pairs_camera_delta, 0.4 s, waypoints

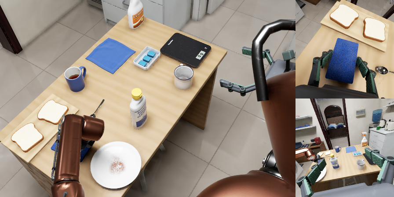R 268 -104 980, -76 -30 58, 58 -72 38, 138. L -315 189 1265, -47 33 82, 41 -74 53, 92. Camera 1135, -4 -60 -80

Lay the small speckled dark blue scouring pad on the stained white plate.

R: position x=+0 y=+0 z=+0 | L: position x=-1 y=-8 z=-10 rotation rx=+0.1 ry=+1.2 rz=+1.6 grip=-2
